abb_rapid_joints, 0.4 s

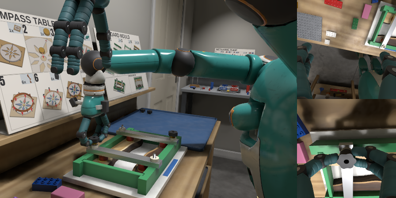R joints 114 9 -86 33 104 -87 146, 582 73 946, 0 0 -100, -15 -99 0, 22, tips 0 -22 129, 12 16 130, -12 19 130. L joints 118 80 -68 83 -71 116 -54, 471 337 1199, 0 0 -100, 0 -100 0, 126, tips 0 75 145, 12 -74 147, -12 -74 147. Torso joints 454. Base. Camera 298 702 1218, 19 -96 -19, -98 -21 5
T_ROB_R: MoveAbsJ [113.7,9.1,-86.0,33.4,104.1,-86.8,145.8], vmax, fine, tool0;
T_ROB_R: g_MoveTo 22.1;
T_ROB_R: Set_thumb [0.0,-21.7,129.0];
T_ROB_R: Set_index [11.5,16.2,130.3];
T_ROB_R: Set_middle [-11.5,18.8,130.4];
T_ROB_L: MoveAbsJ [118.1,79.8,-67.6,83.4,-70.7,115.9,-54.0], vmax, fine, tool0;
T_ROB_L: g_MoveTo 126.1;
T_ROB_L: Set_thumb [0.0,75.1,145.5];
T_ROB_L: Set_index [11.5,-74.1,146.5];
T_ROB_L: Set_middle [-11.5,-74.1,146.5];
Set_torso [453.8];
Set_base [0.0,0.0,0.0];

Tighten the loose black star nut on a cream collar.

T_ROB_R: MoveAbsJ [113.6,9.6,-85.8,34.4,103.9,-86.8,154.0], vmax, fine, tool0;
T_ROB_R: g_MoveTo 22.3;
T_ROB_R: Set_thumb [0.0,-22.9,129.1];
T_ROB_R: Set_index [11.5,17.2,130.8];
T_ROB_R: Set_middle [-11.5,19.8,130.4];
T_ROB_L: MoveAbsJ [118.1,79.8,-67.6,83.5,-70.7,115.8,-54.0], vmax, fine, tool0;
Set_base [-0.1,-0.1,0.0];
